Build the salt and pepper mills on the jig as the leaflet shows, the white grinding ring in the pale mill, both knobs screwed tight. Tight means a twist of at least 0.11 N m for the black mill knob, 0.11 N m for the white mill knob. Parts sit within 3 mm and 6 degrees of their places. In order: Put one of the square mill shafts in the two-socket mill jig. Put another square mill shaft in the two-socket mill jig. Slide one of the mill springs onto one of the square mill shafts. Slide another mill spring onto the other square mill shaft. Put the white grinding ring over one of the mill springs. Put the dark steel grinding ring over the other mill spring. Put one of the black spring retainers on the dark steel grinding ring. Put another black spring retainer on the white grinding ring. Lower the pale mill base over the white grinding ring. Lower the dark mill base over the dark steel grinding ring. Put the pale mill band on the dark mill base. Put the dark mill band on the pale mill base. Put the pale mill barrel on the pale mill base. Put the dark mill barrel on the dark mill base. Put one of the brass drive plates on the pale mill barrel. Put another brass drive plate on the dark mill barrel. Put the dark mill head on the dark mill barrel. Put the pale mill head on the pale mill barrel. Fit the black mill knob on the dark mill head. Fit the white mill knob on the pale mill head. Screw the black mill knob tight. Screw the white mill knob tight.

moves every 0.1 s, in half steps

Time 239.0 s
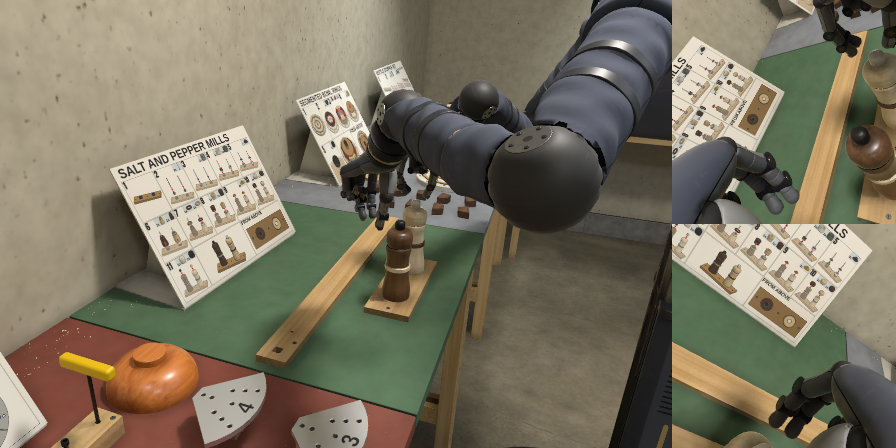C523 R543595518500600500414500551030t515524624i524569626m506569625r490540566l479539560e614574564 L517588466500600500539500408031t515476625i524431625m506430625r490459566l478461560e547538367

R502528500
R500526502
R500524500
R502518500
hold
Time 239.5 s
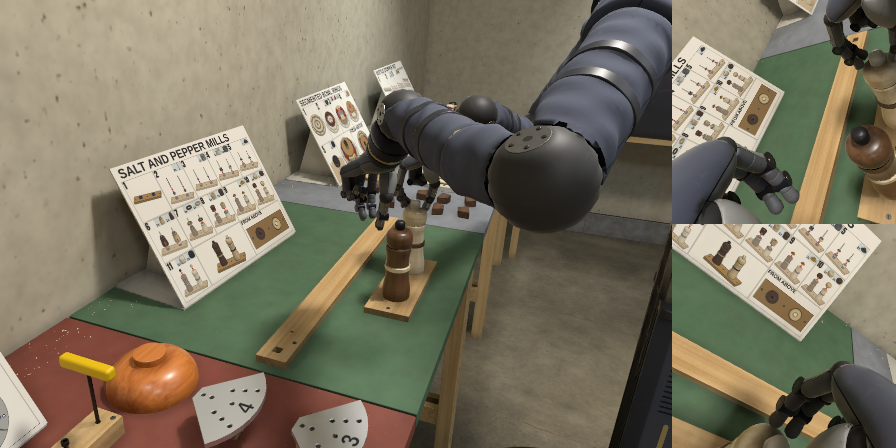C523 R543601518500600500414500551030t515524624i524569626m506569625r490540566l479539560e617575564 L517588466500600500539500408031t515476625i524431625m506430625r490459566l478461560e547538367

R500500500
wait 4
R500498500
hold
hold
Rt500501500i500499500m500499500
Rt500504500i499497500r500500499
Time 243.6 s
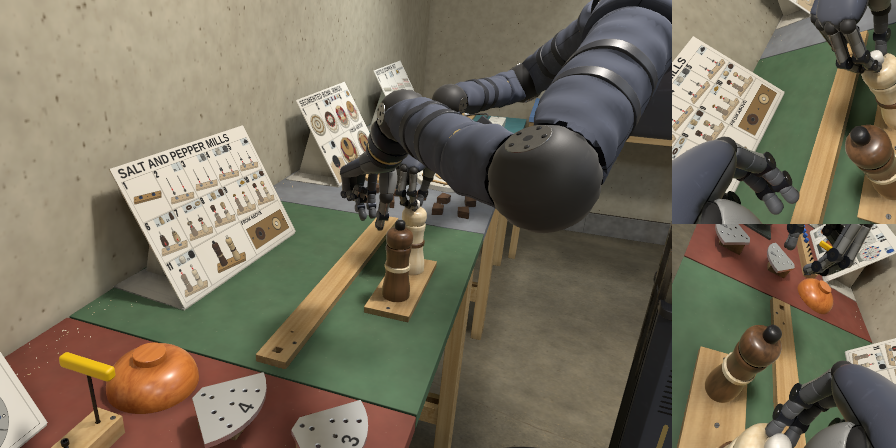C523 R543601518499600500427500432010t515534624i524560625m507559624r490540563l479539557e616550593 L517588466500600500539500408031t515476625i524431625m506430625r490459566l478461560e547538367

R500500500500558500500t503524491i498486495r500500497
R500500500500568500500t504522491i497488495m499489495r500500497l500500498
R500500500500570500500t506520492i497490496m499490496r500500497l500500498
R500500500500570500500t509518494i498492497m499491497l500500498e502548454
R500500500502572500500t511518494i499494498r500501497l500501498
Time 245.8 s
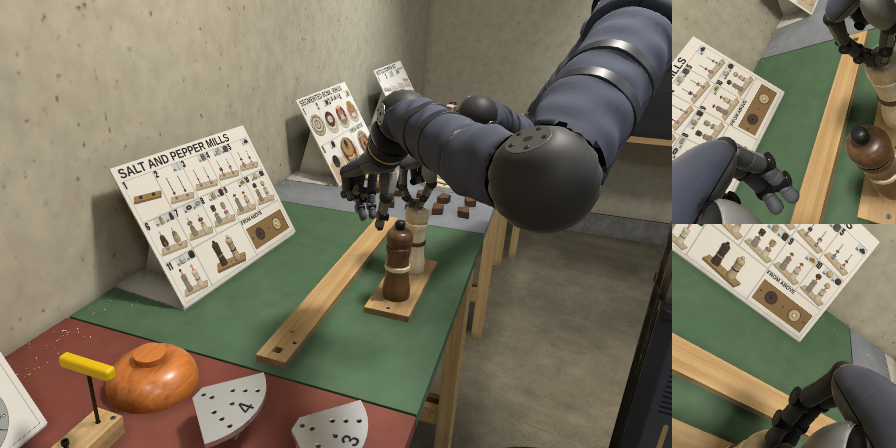C523 R543601518500600500414500551004t520537623i522553623m506559625r490543556l478541551e616574565 L517588466500600500539500408031t515476625i524431625m506430625r490459566l478461560e547538367

Rt501500500m500501500
Rt500498500i500502500m500502500
Rt499497500i500503500m500504500
Rt499495500i500506501m500505500
Rt496488501i501512502m500510501r500500503l500499504
Rt496490501i501511502m500510501r500497506l500499503
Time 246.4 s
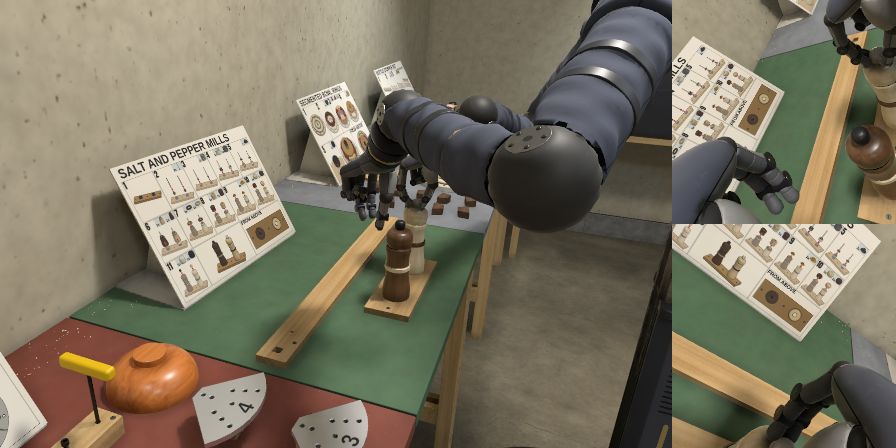C523 R543601518500600500414500551017t520531624i523560624m507566625r490543557l478541552e616574565 L517588466500600500539500408031t515476625i524431625m506430625r490459566l478461560e547538367

Rt496494501i501508501m500505501r500499504l501498506
Rt497498500i500504500m500499500r500498505
Ri500502500r500499505l501499504
Rr500499503l500500502
Rr500500502
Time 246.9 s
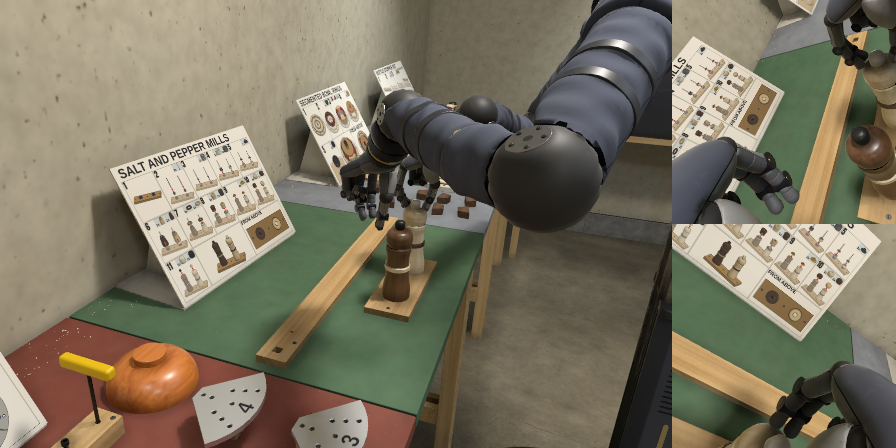C523 R543601518500600500414500551029t515525624i523569625m506569625r490540565l479539559e616574565 L517588466500600500539500408031t515476625i524431625m506430625r490459566l478461560e547538367

Rl500500501
R500496502i500501500
R501478504
R504462515500496500500
R508460543500484500500
R516468577500472500500e543456588
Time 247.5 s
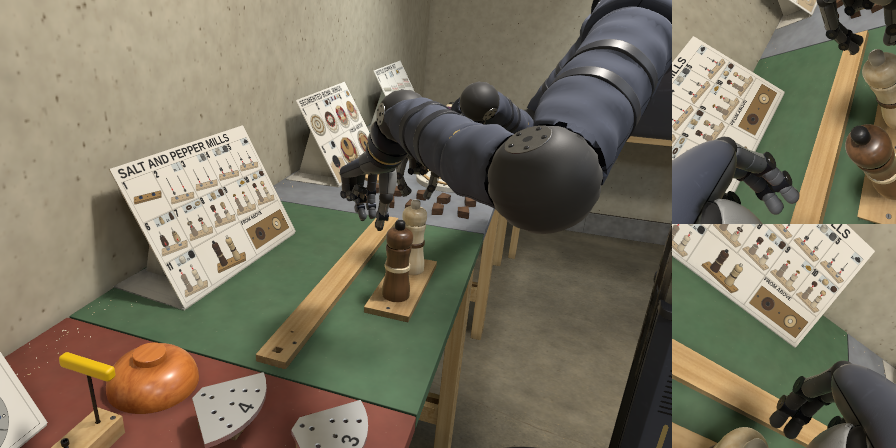C523 R544595522500600500411500546030t515525624i523569625m507569625r490540566l479539560e617572569 L517589466500600500539500408031t515476625i524431625m506430625r490459566l478461560e547538367

R521474598500464500500
R523474602498464500500
R517478581498474500500
R511484552500484500500
R505492523500492500500
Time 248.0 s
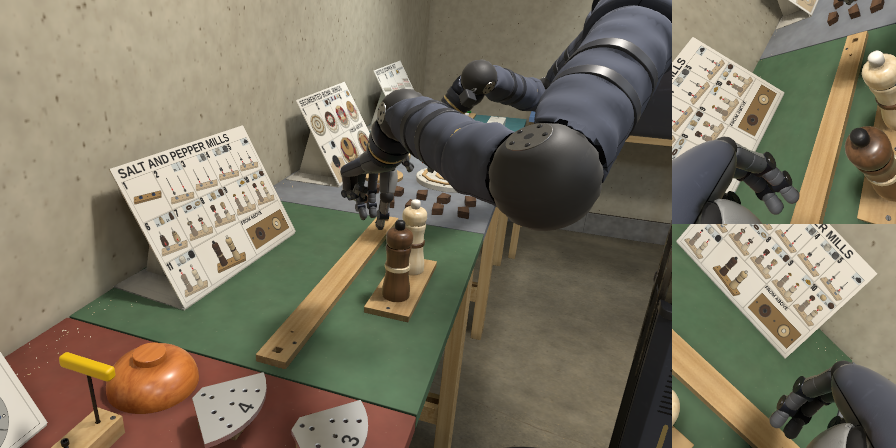C523 R549589545500600500402500521030t515525624i523570625m507569625r490540566l479539560e633556592 L518588467500600500539500408031t515476625i524431625m506430625r490459566l478461560e547538367

R501498506
hold
hold
hold
R500502498500498500500
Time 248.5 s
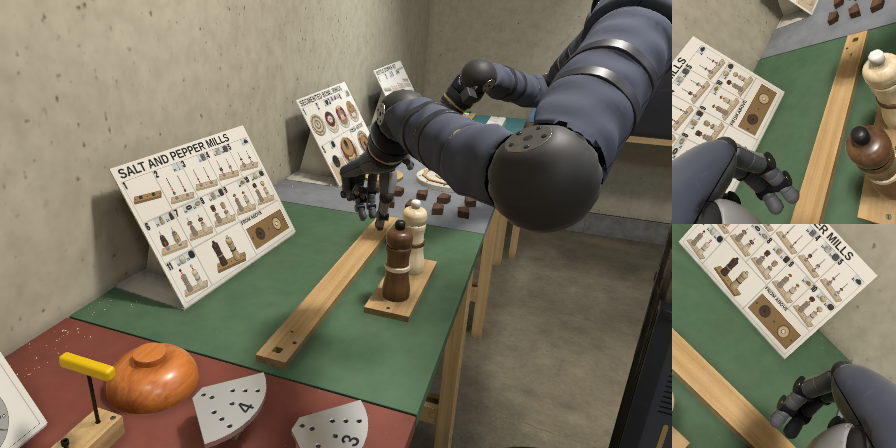C523 R549588546500600500402500520030t515525624i523570625m507569625r490540566l479539560e634555593 L517588467500600500539500408031t515476625i524431625m506430625r490459566l478461560e547538367

R497502490500486500500
R494504481500472500500
R495504477500466500500
R497504477500464500500
R495502477500464500500
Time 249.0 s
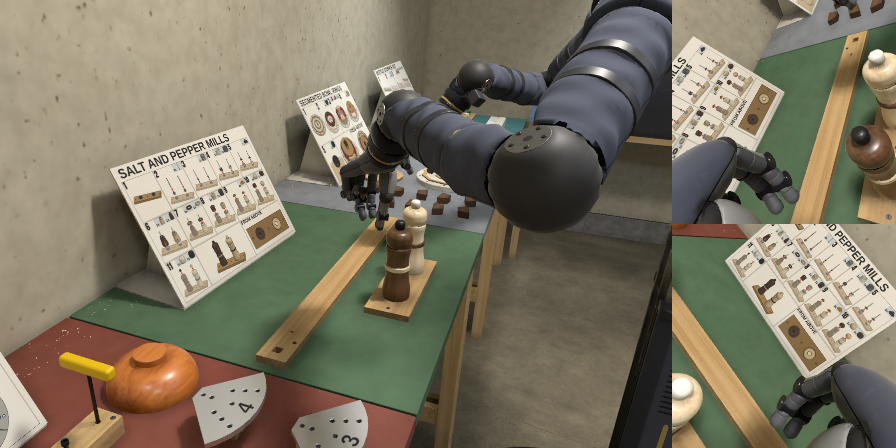C523 R548589541500600500400500500030t515525624i523570625m507569625r490540566l479539560e633553594 L517588466500600500539500408031t515476625i524431625m506430625r490459566l478461560e547538367

R495502475500464500500
R496504473500464502500
R495504475500464502500
R495504477498464500500
R493502477498464500500
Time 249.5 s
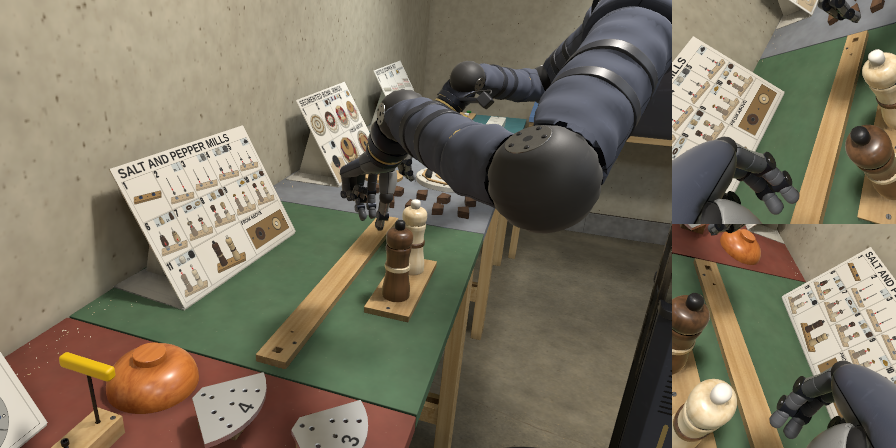C523 R546590534500600500407500463030t515525624i523570625m507569625r490540566l479539560e630551595 L517588466500600500539500408031t515476625i524431625m506430625r490459566l478461560e547538367

R493502475500464500500
R495504475500464500500e473486504
R495504475500464500500
R495502475500464500500
R495502475498464500500
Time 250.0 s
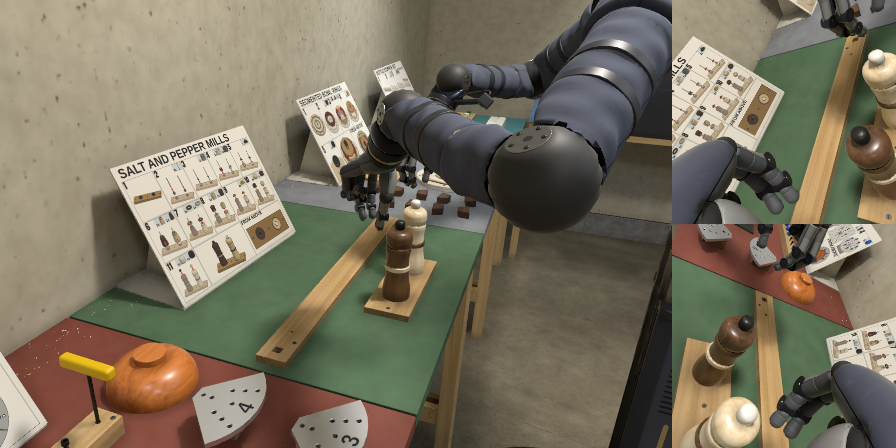C523 R545591527500600501425500434030t515525624i523570625m507569625r490540566l479539560e622548596 L517588466500600500539500408031t515476625i524431625m506430625r490459566l478461560e547538367

R495504477498464500500
R495506477500464500500
R495508475500466500500
R495514475500478500500
R495520477500490500500
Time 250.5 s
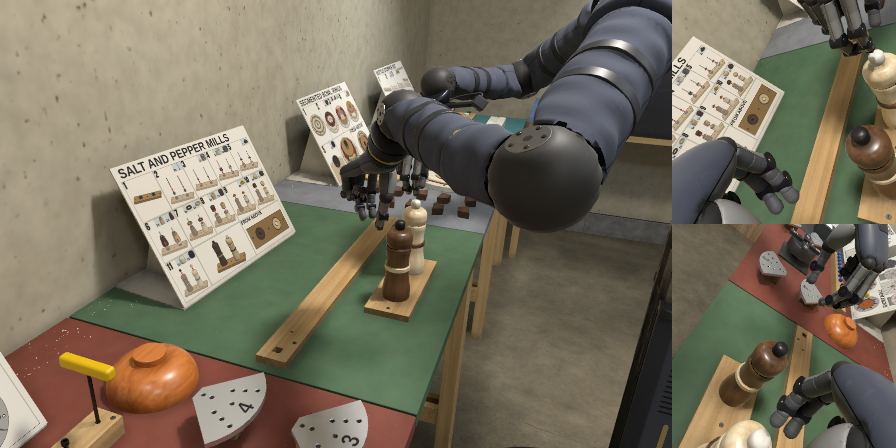C523 R544593521500600500447500415030t515525624i523570625m507569625r490540566l479539560e615548593 L517588466500600500539500408031t515476625i524431625m506430625r490459566l478461560e547538367

R498524484
R499528492
R501528496
R500526498
R500516500
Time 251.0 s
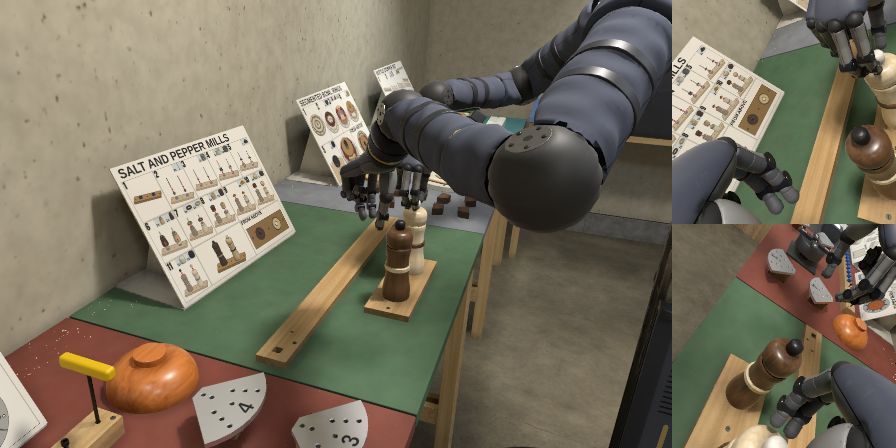C523 R543600518500600500449500414030t515525624i523570625m507569625r490540566l479539560e614552591 L517588466500600500539500408031t515476625i524431625m506430625r490459566l478461560e547538367

hold
hold
hold
Rt500508500i500492500m500491500
Rt500503500i500498500m500498500
Rt501512497i500495499m499494498r500500498l500500498
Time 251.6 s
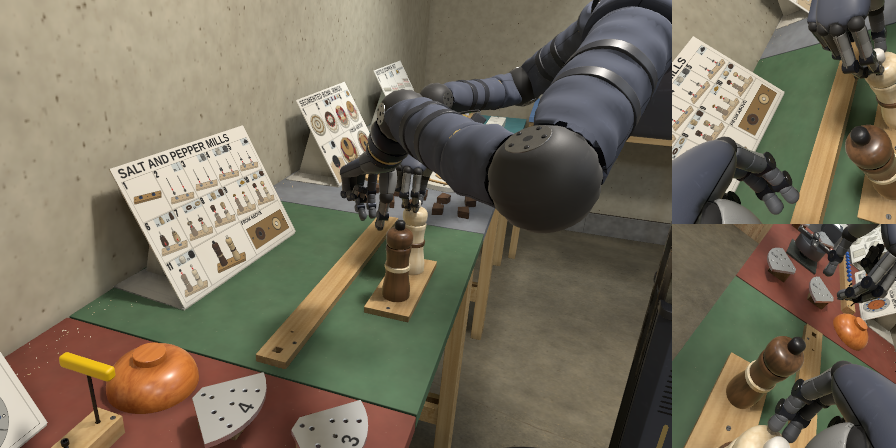C523 R543601518500600500449500414022t515529624i523565625m507565626r490540566l479539560e614552591 L517588466500600500539500408031t515476625i524431625m506430625r490459566l478461560e547538367

Rt500504498i500500499m500499498
Rt500505499i500497500m500496499r500500498l500501498
Rt500504500i500498500r500500498
Rt500505499i500497499m500497499l501500499
Rt500508498i500497499m500496499r500501499l501500499
Rt500509498i499496499m500495499
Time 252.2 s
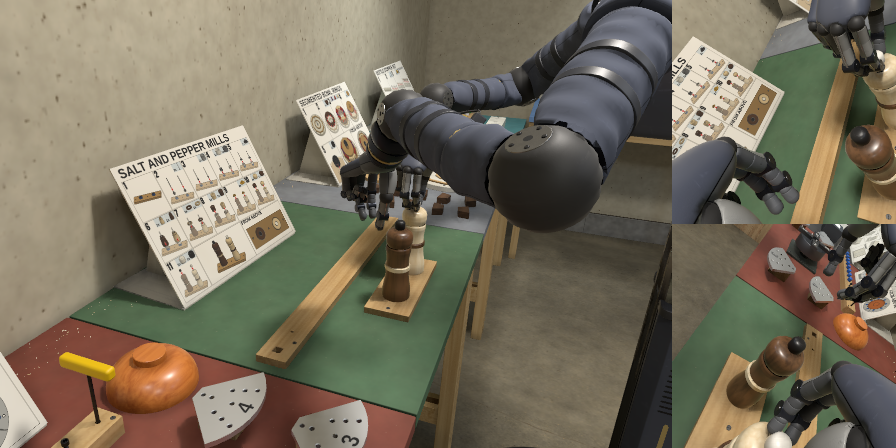C523 R543601518500600500449500414014t516534623i524562624m506562624r490540563l479540557e614552591 L517588466500600500539500408031t515476625i524431625m506430625r490459566l478461560e547538367

Rt500509497r500501499l500500499
Rt501511497i499496499m500494498
Rt501512496i500495499l500500499
R500500500500514500500t501513496i499494499m499493498r500500499
R500500500500538500500t501515495i499494498
R500500500500554500500t501516495i499493498m499492498
R500502498500560500500t503517494i499492498m500492497l500501499
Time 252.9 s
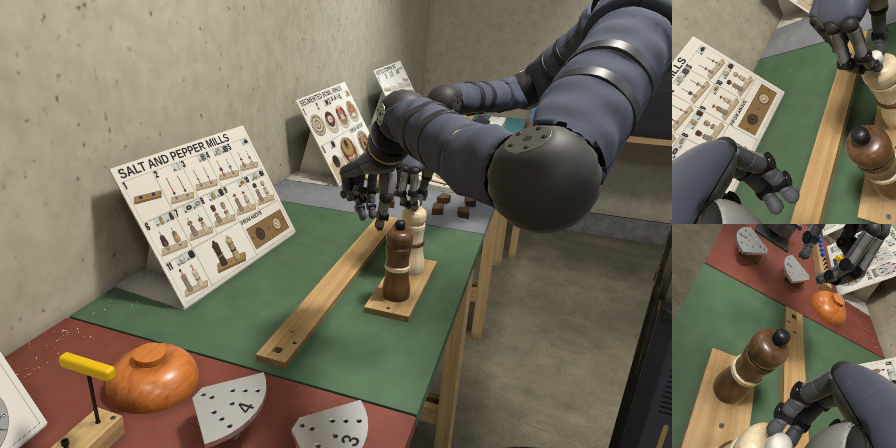C523 R543601518500600500434500424011t514535623i523561625m506560624r490541561l479540555e618555590 L517588466500600500539500408031t515476625i524431625m506430625r490459566l478461560e547538367

R500502498500560500500t505518494i499492498m500491497r500500499
R500502500500560500500t507520492m500490496
R498502502502560500500t509522492i498493497m500489496r499500499l500500499
R500502500502562498500t511523491i498492497m499488495r499501498
R500502502502550498500t512524491l500500498
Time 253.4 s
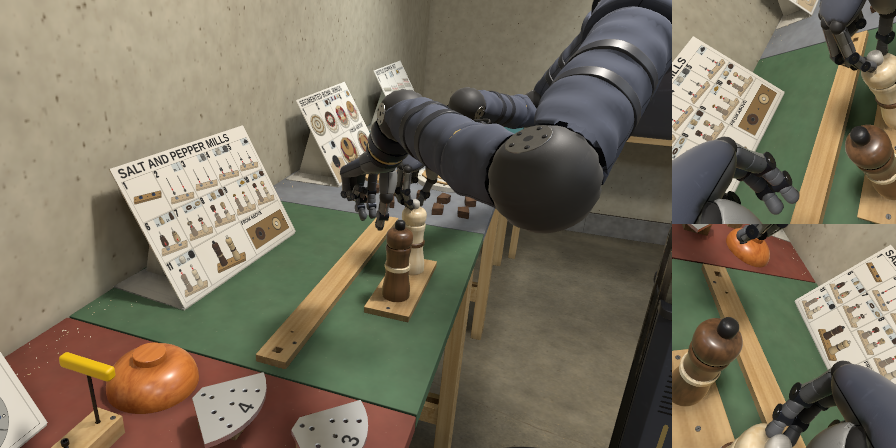C523 R543601518500600500403500476009t510535623i524559625m507560624r490541559l478541554e623565581 L517588466500600500539500408031t515476625i524431625m506430625r490459566l478461560e547538367

R500500500500524500500t512524490i498490496r500501498
Rt513524490i497488496r500501498l501501498
Rt513522491i497489496m500492496
Rt514520492i497490496m500493497l500501499
Rt514518493m500494497r500500499
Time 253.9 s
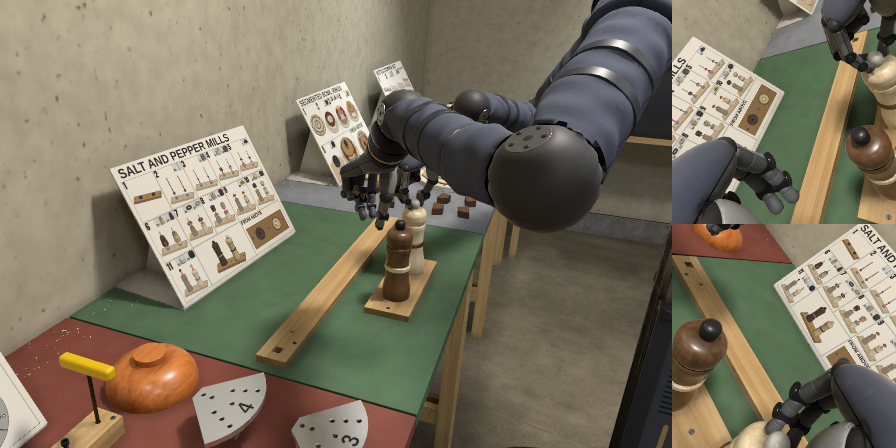C523 R543601518500600499401500486008t510537623i524560625m505558624r490543557l478542552e624567579 L517588467500600500539500408031t515476625i524431625m506430625r490459566l478461560e547538367

Rt514517494i497491497m500494498
Rt514516494m500495498
Rr500501499
Rt513516494
hold
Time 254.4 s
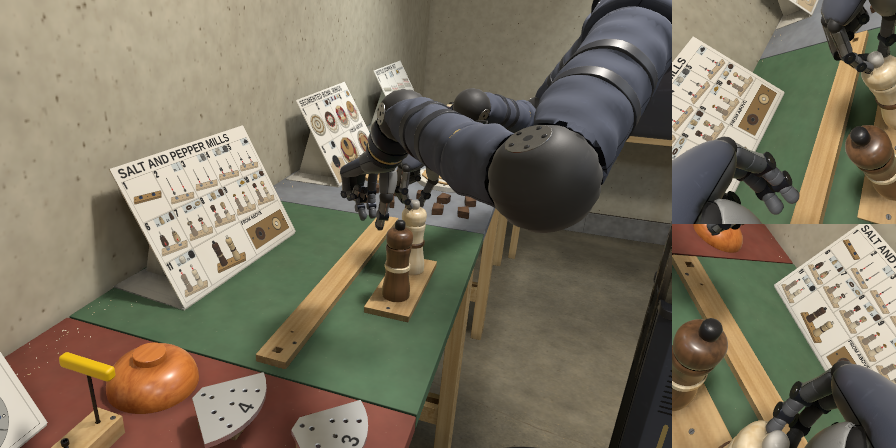C523 R543601518500600500401500486008t512536623i524562625m505558624r490543556l478542551e624567579 L517588467500600500539500408031t515476625i524431625m506430625r490459566l478461560e547538367

hold
hold
hold
Ri497488496
hold
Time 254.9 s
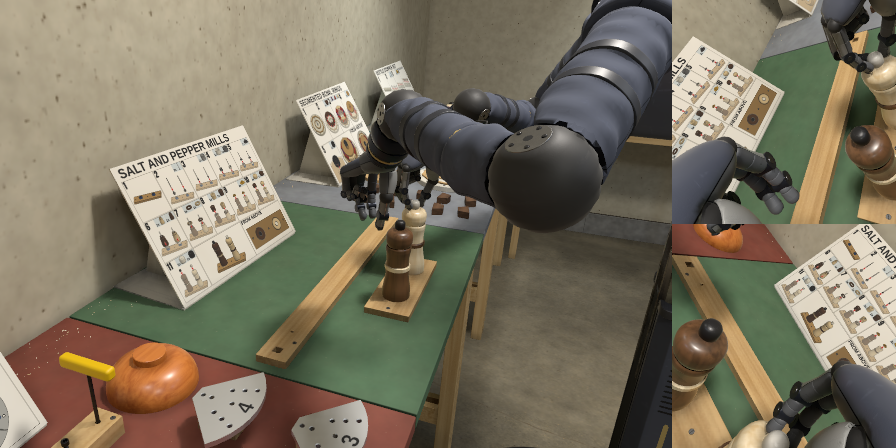C523 R543601518500600500401500486009t512536623i524562625m505557624r490543556l478542551e624567579 L517588467500600500539500408031t515476625i524431625m506430625r490459566l478461560e547538367

hold
hold
hold
hold
R500502500502522500500
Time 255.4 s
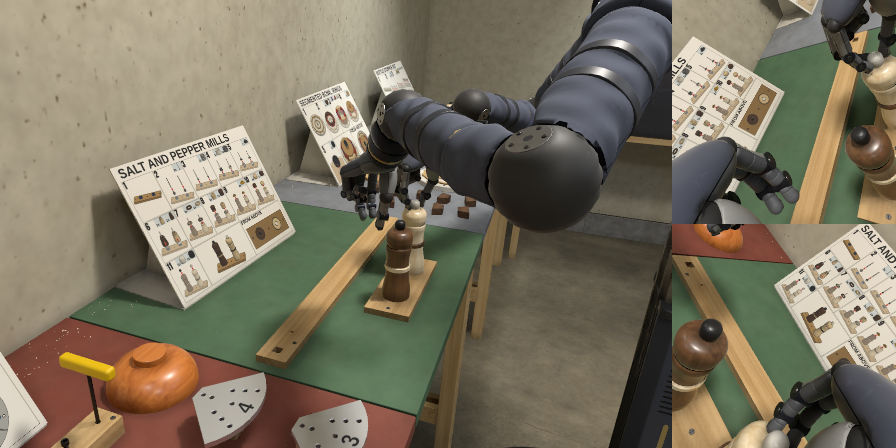C523 R543601518500600500401500486009t513536623i523562625m505557624r490543556l478542551e624567579 L517588467500600500539500408031t515476625i524431625m506430625r490459566l478461560e547538367

R500502500502544500500
R500502498500552500500
R500502498500550500500
R500502500500532498500e490516470
R500502498500512498500
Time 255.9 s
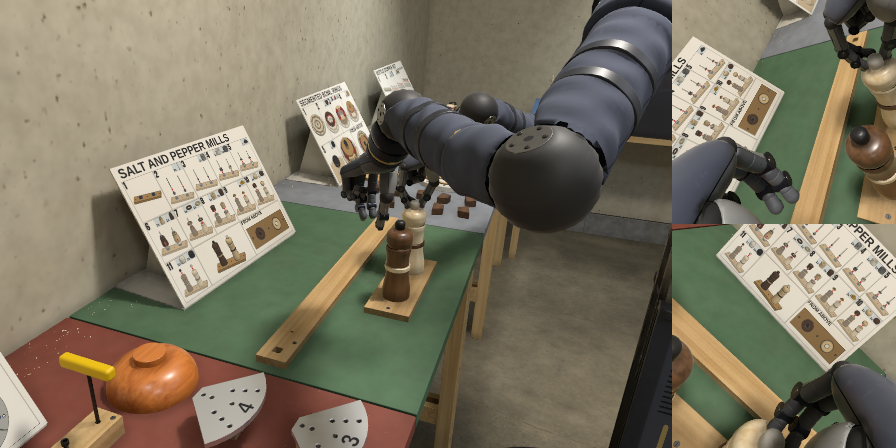C523 R543601518499600500403500523007t514536623i523562626m505553622r490543556l478542551e623574568 L517588466500600500539500408031t515476625i524431625m506430625r490459566l478461560e547538367

hold
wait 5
R500502500
hold
hold
hold
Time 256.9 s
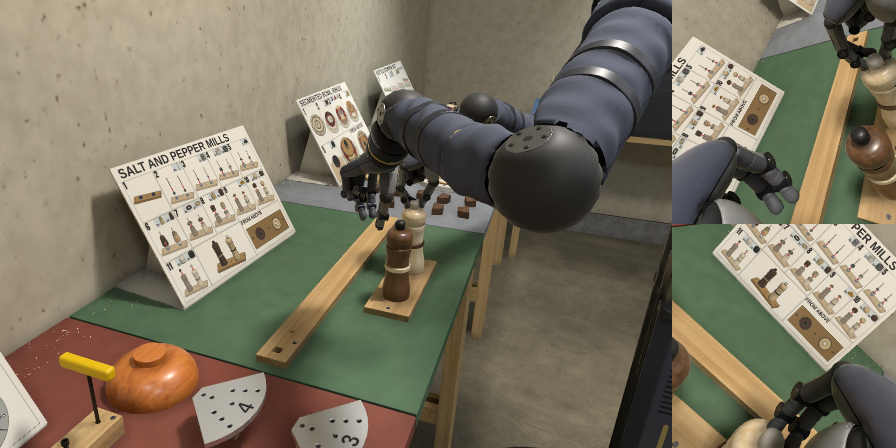C523 R543601518500600500403500524006t514537623i523563626m505553622r490543556l478542551e623574568 L517588466500600500539500408031t515476625i524431625m506430625r490459566l478461560e547538367

Rt511515495i498487495
hold
hold
R500502498500502500500
hold
Rt510513495
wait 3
Rt510514494i498486495
hold
hold
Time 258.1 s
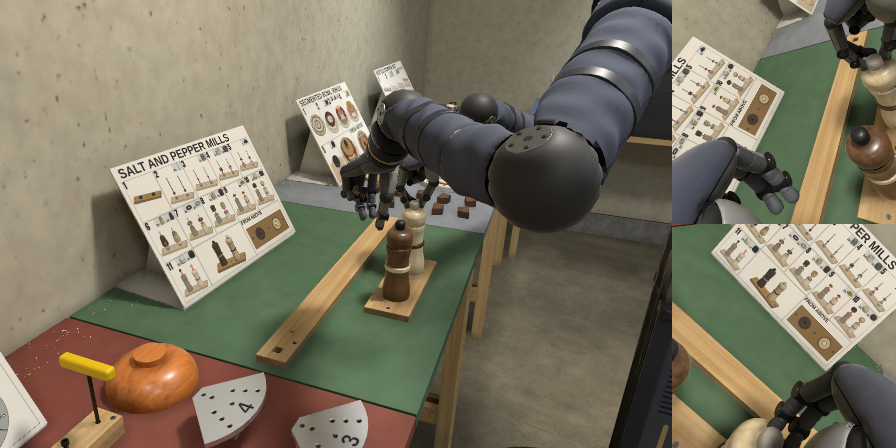C523 R543601518499600500403499525006t515537623i523563625m505553622r490543556l478542551e623574568 L517588467500600500539500408031t515476625i524431625m506430625r490459566l478461560e547538367

R500502500t510515494m500498499
Rt505507498i499493498m500499500
Rt500499500i500501500m500501500
Rt500498500i500502500m500503501
Rt500497500i500503500m500504500
Rt501496500i500504500m500505500
Rt501493500i500505500m500509501r500498502l500499502
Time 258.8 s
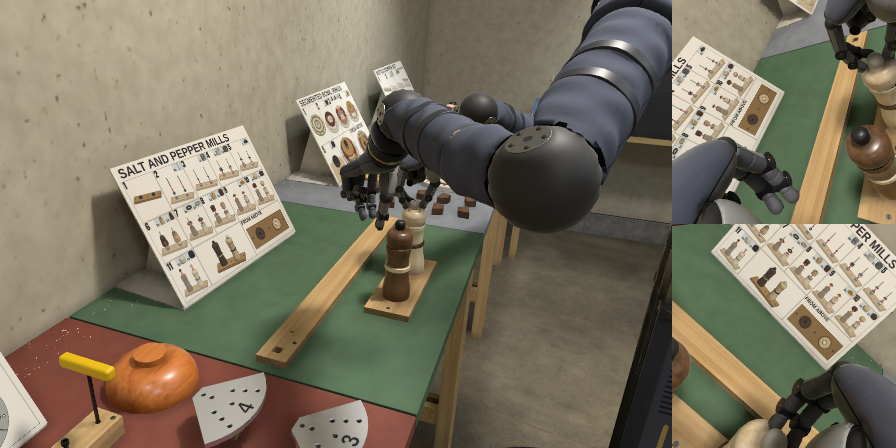C523 R543601518500600500403500525015t515532623i523567625m505557622r490543556l478542551e623574568 L517588466500600500539500408031t515476625i524431625m506430625r490459566l478461560e547538367

Rt501494501i500503500m501510503r500499503
Ri500499500m501508503r500498507l501498505
Rt500498501i500498500r500500505l501499504
Rm500502501r500499502l500500503
Rt500499500r500500502l500500502
Rm500501500r500500502
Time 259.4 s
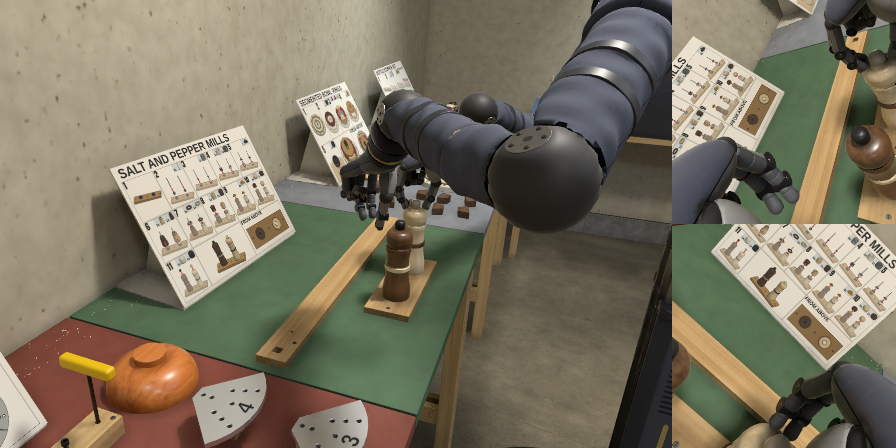C523 R543601518500600500403500525026t515526624i523567625m506567625r490541563l478540557e623574568 L517588466500600500539500408031t515476625i524431625m506430625r490459566l478461560e547538367

Rr500500502
Rr500500502l501500501
hold
Rr500499501
Rr500499501l500499501
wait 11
R500500500500454500500
R500502500500408498500
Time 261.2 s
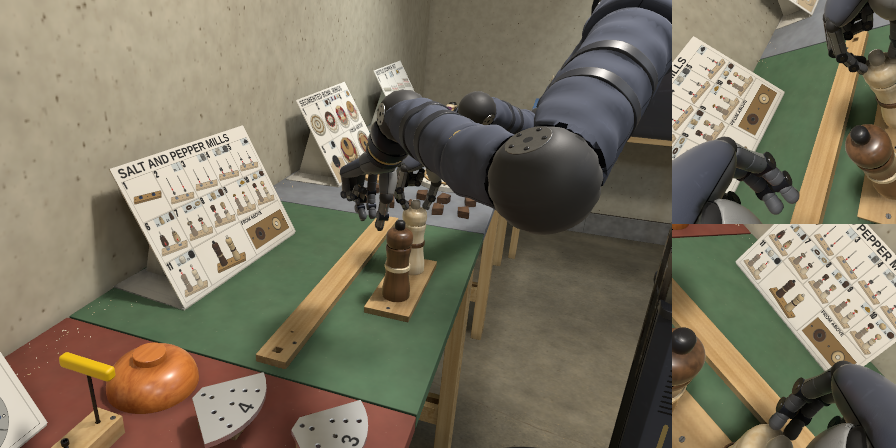C523 R543601518500600501400500502027t515526624i523567625m506568625r490540566l478539559e623572571 L517588466500600500539500408031t515476625i524431625m506430625r490459566l478461560e547538367

R500500502500392500500
R500500502498392500500
R500498502498396500500
R500498500498402500500e455426550
R498496500498434502500
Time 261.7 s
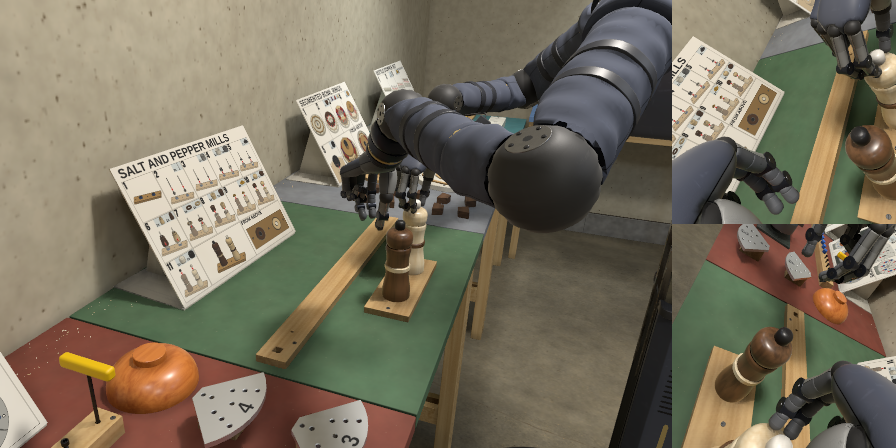C523 R543602518500600501434501425027t515526624i523567625m506568625r490540566l478539559e616553590 L517588467500600500539500408031t515476625i524431625m506430625r490459566l478461560e547538367

R498496502496474501500e484474514
R502500500498494500500
hold
Rt500501500i500498500m500498500
Rt500510500i500495500m500490500
